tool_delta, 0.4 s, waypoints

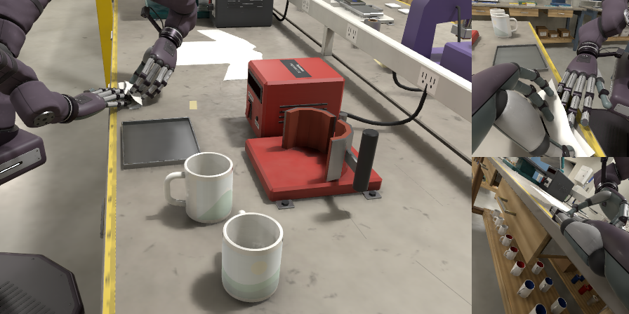R -347 543 1061, 10 89 44, 42 -44 79, 32, tips 61 118 83, 27 159 110, 4 171 116, -18 158 114, -41 133 100. L -257 452 1149, -61 76 -23, -25 9 96, 63, tips 15 7 140, 21 -91 141, 4 -49 140, -12 -92 136, -28 -94 121. Camera 1366, 1 50 87, 100 -3 0

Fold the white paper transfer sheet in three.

R500501498501500500501i500500500m500500500r499502498l499501498 L500500501500500500501t500500500i500500500m500499500r500500500l500500500
